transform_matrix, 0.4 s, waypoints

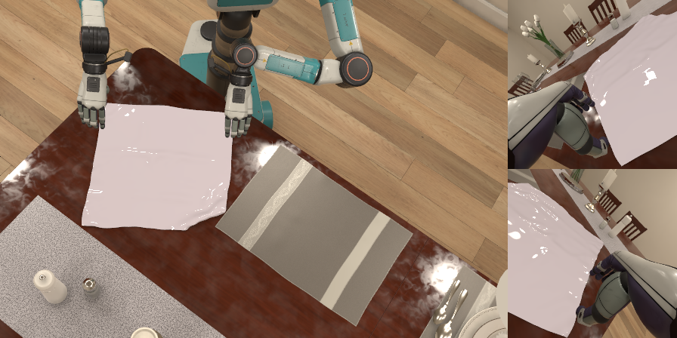R 344 -447 60, 8 -2 -100, 98 -20 8, 63, tips 14 8 122, 21 86 123, 4 86 123, -13 87 120, -27 87 105. L 411 -87 60, 8 -2 -100, -98 20 -8, 63, tips 14 -8 122, 21 -86 123, 4 -86 123, -12 -87 119, -28 -88 105. Camera 1191 -333 1557, -38 18 -91, 17 98 12
right matrix: 0.204 0.975 0.083 0.344 0.979 -0.204 -0.015 -0.447 0.002 0.085 -0.996 0.060; gripper: 0.063; thumb: 0.014 0.008 0.122; index: 0.021 0.086 0.123; middle: 0.004 0.086 0.123; ring: -0.013 0.087 0.120; little: -0.027 0.087 0.105
left matrix: -0.205 -0.976 0.078 0.411 -0.979 0.205 -0.015 -0.087 -0.001 -0.079 -0.997 0.060; gripper: 0.063; thumb: 0.014 -0.008 0.122; index: 0.021 -0.086 0.123; middle: 0.004 -0.086 0.123; ring: -0.012 -0.087 0.119; little: -0.028 -0.088 0.105

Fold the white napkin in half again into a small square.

right matrix: 0.204 0.978 0.037 0.350 0.979 -0.204 -0.008 -0.448 0.000 0.037 -0.999 0.070; gripper: 0.062; thumb: 0.015 0.009 0.122; index: 0.021 0.085 0.123; ring: -0.013 0.086 0.120
left matrix: -0.205 -0.978 0.031 0.417 -0.979 0.205 -0.008 -0.088 0.002 -0.032 -0.999 0.070; gripper: 0.062; thumb: 0.015 -0.009 0.122; ring: -0.012 -0.086 0.119; little: -0.027 -0.088 0.105
